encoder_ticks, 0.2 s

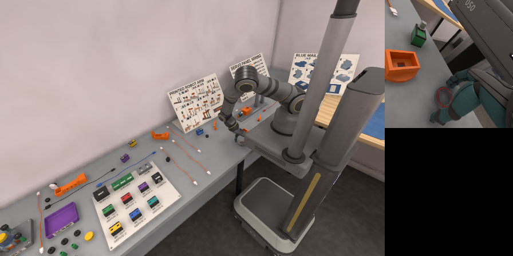R joints -61 54 -32 120 37 59 156, 244 99 12, 0 0 -100, -93 -37 0, 64, tips 13 1 105, 20 78 106, 6 77 105. Torso joints 587. Base. Camera -234 760 785, 65 -43 -62, -62 -78 -11
1357,2660,1680,3418,2472,2715,3824,64,13,1,105,20,78,106,6,77,105,587,0,0,2048

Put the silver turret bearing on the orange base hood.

1357,2659,1680,3418,2473,2713,3824,58,13,5,105,20,75,106,6,73,106,586,0,0,2048
